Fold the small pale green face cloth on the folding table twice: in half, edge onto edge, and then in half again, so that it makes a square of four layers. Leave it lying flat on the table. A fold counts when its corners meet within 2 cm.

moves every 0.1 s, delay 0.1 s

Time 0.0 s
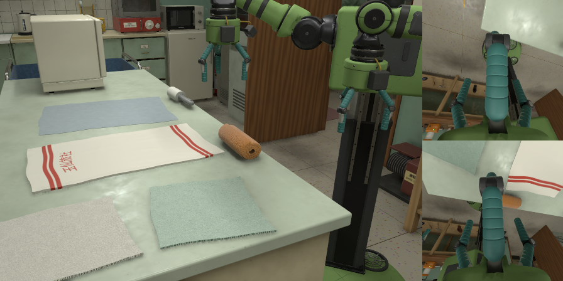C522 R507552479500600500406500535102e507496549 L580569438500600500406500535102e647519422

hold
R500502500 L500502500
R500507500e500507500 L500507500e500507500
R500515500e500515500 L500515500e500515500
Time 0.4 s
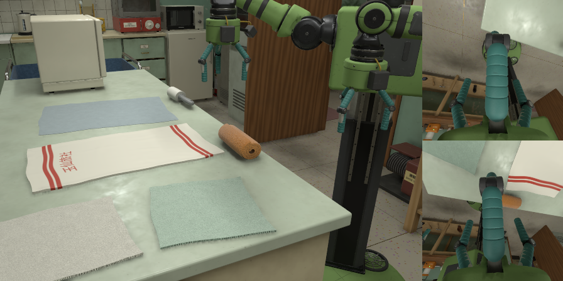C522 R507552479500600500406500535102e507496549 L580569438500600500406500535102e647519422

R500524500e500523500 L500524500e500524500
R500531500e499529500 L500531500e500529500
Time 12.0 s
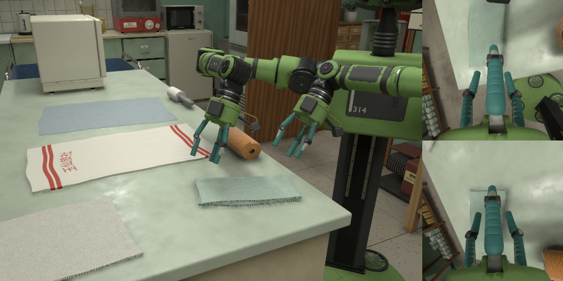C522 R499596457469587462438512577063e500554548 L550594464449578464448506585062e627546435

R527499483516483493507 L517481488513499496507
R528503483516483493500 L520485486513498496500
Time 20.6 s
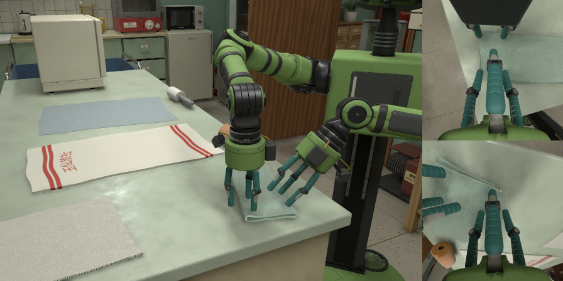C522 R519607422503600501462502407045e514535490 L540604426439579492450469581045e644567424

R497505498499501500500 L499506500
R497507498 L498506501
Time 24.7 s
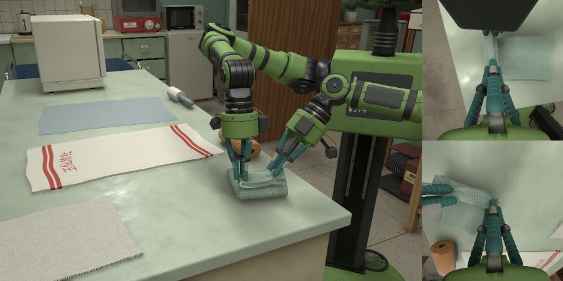C522 R518598438506598480461484409009e504533515 L537596443441577476449487585008e636559427

R495516544490500498500 L495515544490500499500
R497516530494500499500 L496515531
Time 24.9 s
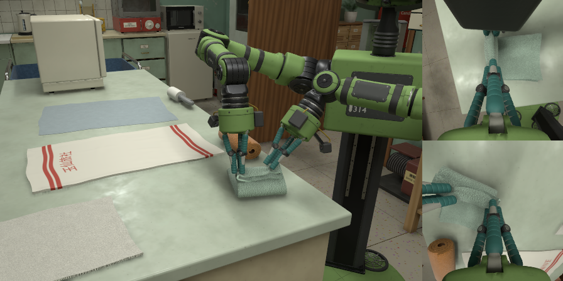C522 R517599446507596473461478411009e501538527 L536597451441575471449493586008e631557430

hold
L500503504499500500500
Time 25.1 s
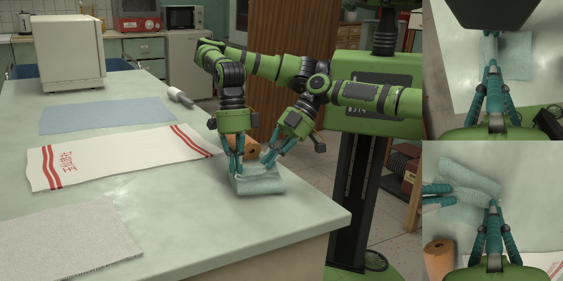C522 R516602451508595470461475412009e499545536 L536600456442575468449497586008e627557433

R501501500500500500500
hold
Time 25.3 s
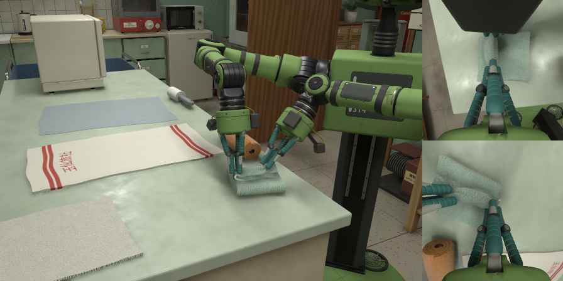C522 R516602452507595470461475411009e499546538 L536600456442575468449497586008e626557434

R499500501
hold
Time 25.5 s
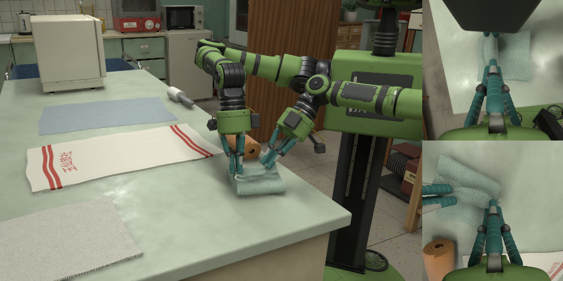C522 R516602452508595470461475412009e499546538 L536600456442574468449497586008e626557434

hold
R500505507 L500506509
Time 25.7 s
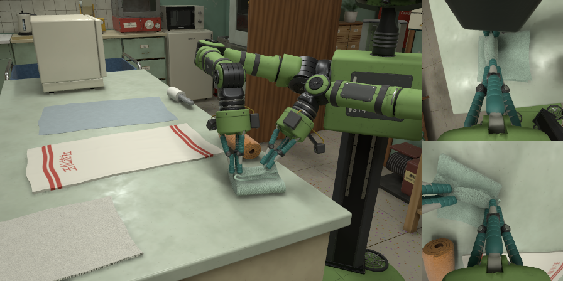C522 R516602452508595470461475412009e499547538 L536601456442574468449497586008e626557434

R500510515 L500512518
R499514520 L499517524
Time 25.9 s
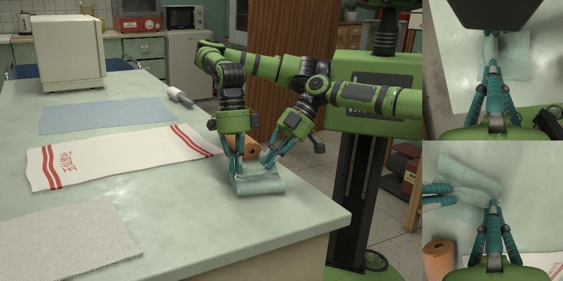C522 R516603453508595470461475411009e499547539 L536601457442575468449497586008e626557434

R499514519 L499516522e490511508
R499509512 L500512515
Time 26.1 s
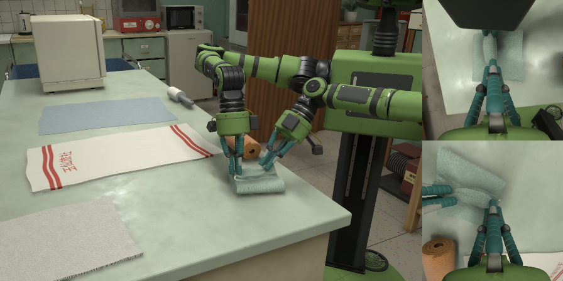C522 R516605455508595470461475412009e499550542 L536603460442574468449497586008e624558435

hold
R500502502
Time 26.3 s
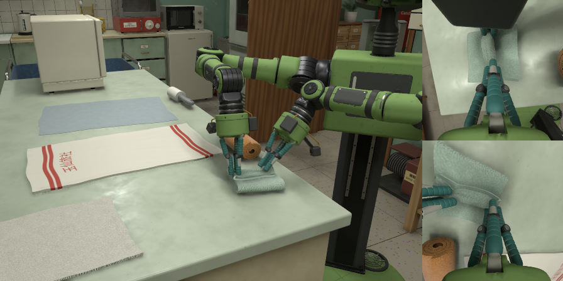C522 R516607458508595469461475412009e499553544 L536606464442574467449497586008e622560437

hold
hold
hold
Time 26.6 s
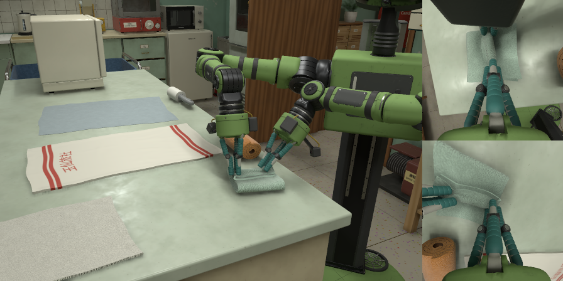C522 R516607459508595470461475412009e499554545 L536606464441574468449497586008e622560437

R500493503 L500492504
R499486507 L499486507
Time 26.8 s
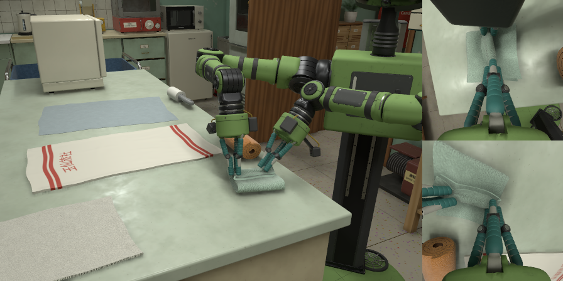C522 R516607459508595470461475412009e499554545 L536606464442574468449497586008e622561437

R499488509 L499488509
R499497509 L499497508
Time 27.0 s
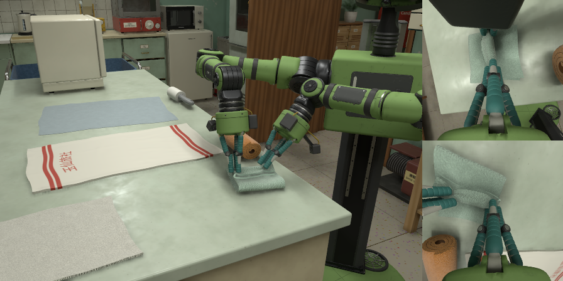C522 R516606459508595470461475412009e499554546 L536605465441574468449497586008e622560437

R499507506 L499506506
R499511503 L499511504
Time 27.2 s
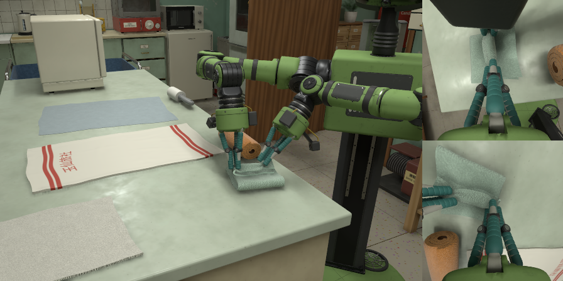C522 R516604461508595469461475412009e499556547 L535603467442574468449497586008e621559438

R499509502
L500505502
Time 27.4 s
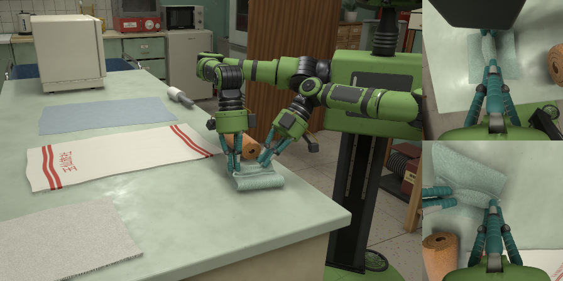C522 R516606462508595470461475412009e500557548 L535605467442574468449497586008e620559439

hold
hold
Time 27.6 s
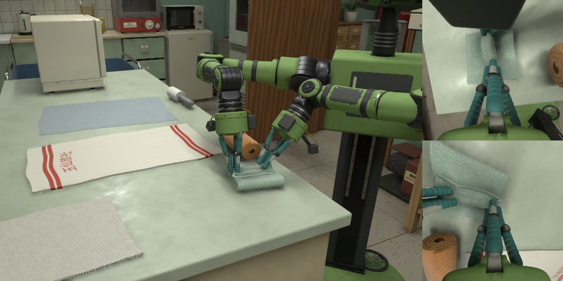C522 R516607462508595469461475412009e500558548 L535606468441574468449497586008e620560439

hold
R500499500500500500520 L501499500500500499520
R499497501500500500532 L502498501500500499533
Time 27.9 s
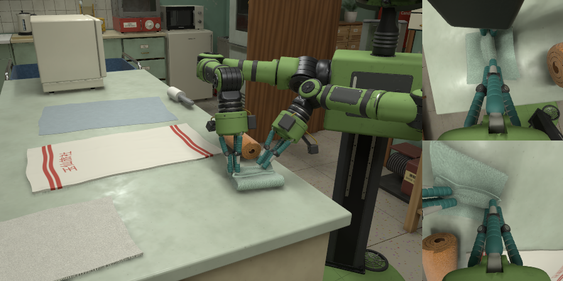C522 R516607462508595470461475412009e500558548 L535606468441574468449497586008e620560439

R499492504 L504493504
R499486507 L506488507
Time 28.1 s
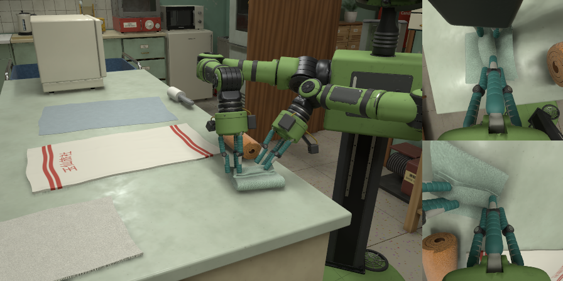C522 R516607462508595470461475412034e500558549 L535606468442575468449497586031e620560439

R499476510 L509479510
R498468511500500500520 L511472512500500500520
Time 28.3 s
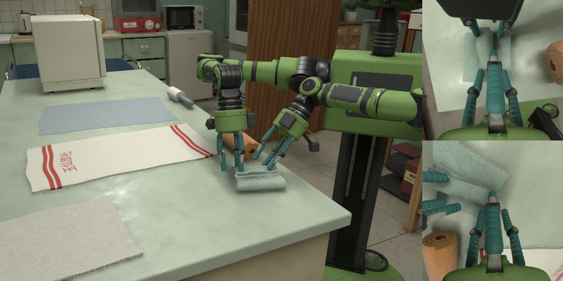C522 R515605463508595470461475412041e500559549 L536604469442575468449497586041e620559439

R494463508504500501500 L513467509505499495500
R491462503508500502530 L514465504509498490529e503485499
